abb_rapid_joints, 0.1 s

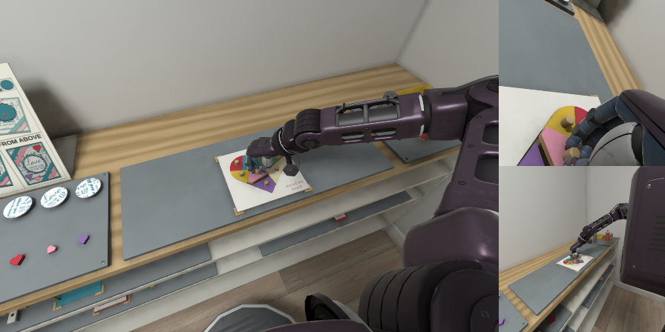R joints 99 66 -124 118 68 -28 19, 449 -188 47, 2 2 -100, 73 68 3, 4, tips 13 31 104, 20 49 105, 5 45 105, -9 35 48, -19 34 44. Torso joints 636. Base. Head -22 52. Camera 120 -31 530, 57 -23 -79, -37 -93 0
MoveAbsJ [98.8,66.4,-123.5,118.1,67.8,-28.4,18.7], vmax, fine, tool0;
g_MoveTo 3.7;
Set_thumb [13.1,31.0,103.9];
Set_index [20.4,49.1,104.9];
Set_middle [5.5,45.3,104.8];
Set_ring [-8.5,35.3,48.2];
Set_little [-18.6,34.4,43.9];
Set_torso [635.5];
Set_base [0.0,0.0,0.0];
Set_head [-21.9,52.0];

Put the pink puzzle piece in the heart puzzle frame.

MoveAbsJ [98.5,66.4,-123.3,118.3,66.6,-28.5,19.7], vmax, fine, tool0;
g_MoveTo 0.0;
Set_thumb [13.5,37.5,102.0];
Set_index [19.1,44.3,103.5];
Set_middle [5.1,43.2,104.1];
Set_ring [-8.6,35.4,48.1];
Set_little [-18.4,34.4,44.0];
Set_base [0.0,-0.1,0.0];
